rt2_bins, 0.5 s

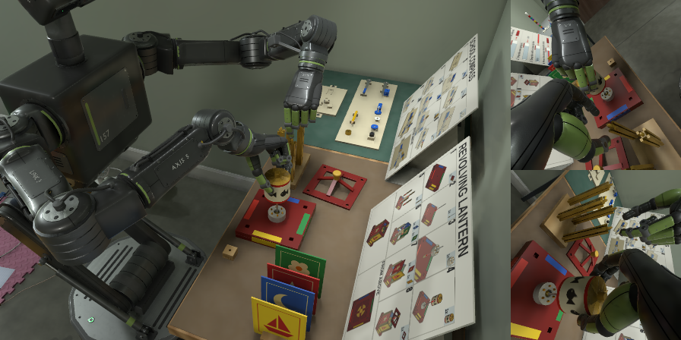R 517 5 924, 47 -6 -88, 13 99 1, 52, tips 16 11 124, 24 78 125, 6 77 125, -10 42 56, -22 42 51. L 508 148 966, 0 -1 -100, 0 100 -1, 20, tips 15 -22 124, 15 -71 126, 6 -43 74, -10 -40 66, -21 -39 59. Base. Camera 747 -643 1540, -30 70 -65, 92 38 -2

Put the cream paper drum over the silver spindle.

0 128 128 124 128 128 128 157 128 128 128 128 128 128 128 128 128 128 128 128 128 128 128 128 128 128 128 128 128 202 128 128 128 128 128 128 128 128 128 128 128 128 128 128 128 128 128 128
